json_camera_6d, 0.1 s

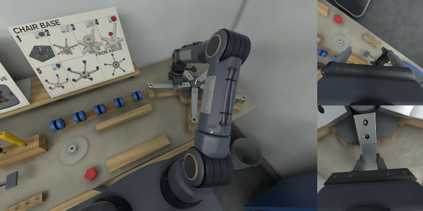R 91 -110 878, -8 58 81, 13 82 -56, 35. L -492 259 336, 0 57 82, -58 67 -46, 110. Base. Camera 1507, 0 -57 -82
{"right": {"position": [0.091, -0.110, 0.878], "rotation": [0.988, -0.061, 0.141, 0.130, 0.816, -0.564], "gripper": 0.035}, "left": {"position": [-0.492, 0.259, 0.336], "rotation": [0.811, 0.484, -0.329, -0.585, 0.668, -0.460], "gripper": 0.110}, "base": [0.000, 0.000, 0.000]}

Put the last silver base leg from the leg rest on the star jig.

{"right": {"position": [0.091, -0.109, 0.878], "rotation": [0.988, -0.058, 0.140, 0.128, 0.816, -0.564], "gripper": 0.054}, "left": {"position": [-0.492, 0.259, 0.336], "rotation": [0.811, 0.483, -0.329, -0.585, 0.668, -0.460], "gripper": 0.110}, "base": [0.000, 0.000, 0.000]}
